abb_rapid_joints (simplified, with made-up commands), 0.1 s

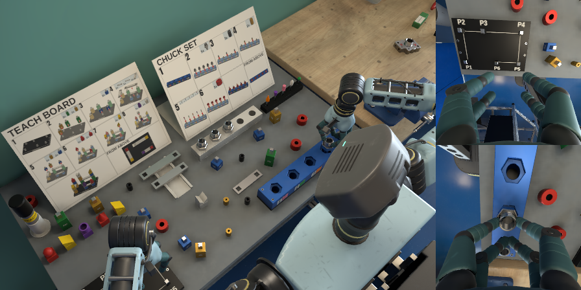R joints 60 101 -66 133 90 -82 26, 320 -368 93, 0 0 -100, 99 13 0, 19, tips 18 -19 130, 19 17 131, -19 5 131, -19 -5 131. L joints 34 108 -21 138 -70 89 -49, 306 330 191, 0 0 -100, 3 -100 0, 44, tips 19 30 131, 19 -30 131, -19 -30 131, -19 30 131. Torso joints 725. Base. Camera -24 393 1119, 44 -37 -82, -64 -77 0
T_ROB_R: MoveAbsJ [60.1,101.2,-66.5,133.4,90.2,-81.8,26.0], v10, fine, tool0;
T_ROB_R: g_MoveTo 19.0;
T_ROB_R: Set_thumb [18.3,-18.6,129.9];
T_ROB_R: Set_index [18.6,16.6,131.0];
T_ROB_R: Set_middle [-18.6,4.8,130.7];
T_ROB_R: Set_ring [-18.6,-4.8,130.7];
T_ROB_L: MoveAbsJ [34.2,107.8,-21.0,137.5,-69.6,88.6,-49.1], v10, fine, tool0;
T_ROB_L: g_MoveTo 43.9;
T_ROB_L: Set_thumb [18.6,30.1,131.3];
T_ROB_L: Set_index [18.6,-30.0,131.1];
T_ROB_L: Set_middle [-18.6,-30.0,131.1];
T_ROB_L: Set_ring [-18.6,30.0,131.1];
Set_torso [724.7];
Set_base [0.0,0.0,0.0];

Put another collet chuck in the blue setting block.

T_ROB_R: MoveAbsJ [58.7,101.0,-67.8,133.2,88.4,-79.6,26.1], v80, fine, tool0;
T_ROB_R: g_MoveTo 4.5;
T_ROB_R: Set_thumb [18.3,1.9,120.6];
T_ROB_R: Set_index [18.6,-16.1,112.2];
T_ROB_R: Set_middle [-18.6,-27.0,107.8];
T_ROB_R: Set_ring [-18.6,27.0,107.8];
T_ROB_L: MoveAbsJ [34.2,107.9,-21.1,137.6,-69.6,88.5,-49.1], v10, fine, tool0;
T_ROB_L: g_MoveTo 44.2;
T_ROB_L: Set_thumb [18.6,30.2,130.8];
T_ROB_L: Set_index [18.6,-30.3,131.4];
T_ROB_L: Set_middle [-18.6,-30.3,131.4];
T_ROB_L: Set_ring [-18.6,30.3,131.4];
Set_base [-0.1,0.0,0.0];
